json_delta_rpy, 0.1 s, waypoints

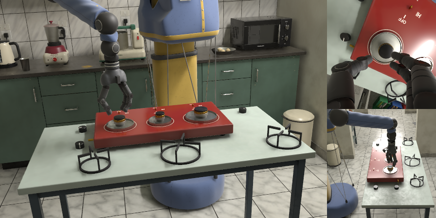R 625 -632 148, 0 0 -100, -20 98 0, 48, tips 0 -35 177, 15 35 178, -15 35 178. Base. Camera 1953 -950 632, -87 35 -34, 39 92 -5

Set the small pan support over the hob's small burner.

{"arm": {"position": {"x": 32.9, "y": -24.8, "z": 0.0}, "rotation": {"roll": 0.3, "pitch": 0.4, "yaw": 1.3}, "grip": 0.26, "thumb": {"thumb_x": 0.0, "thumb_y": 2.0, "thumb_z": 0.0}, "index": {"index_x": 0.0, "index_y": -1.0, "index_z": 0.0}, "middle": {"middle_x": 0.0, "middle_y": -2.0, "middle_z": 0.0}}, "base": {"forward": 0.0, "left": 0.1, "turn_left": 0.0}}
